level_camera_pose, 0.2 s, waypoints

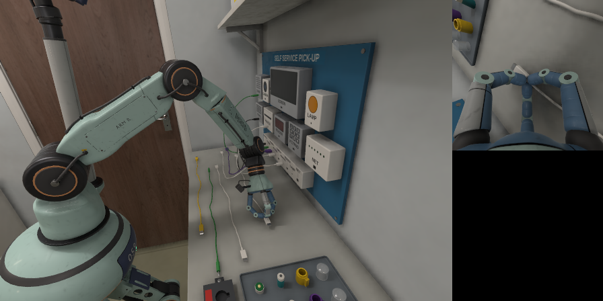R 88 521 552, 10 81 -57, -14 58 80, 5, tips 0 -11 131, 9 4 132, -9 4 132. Base. Camera 539, -4 42 91, 100 9 0
R522630388510581443486558580005t500500500i500500500m500500500 B500500500

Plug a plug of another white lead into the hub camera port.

R522628388510578438487562577000i497499498m504499498
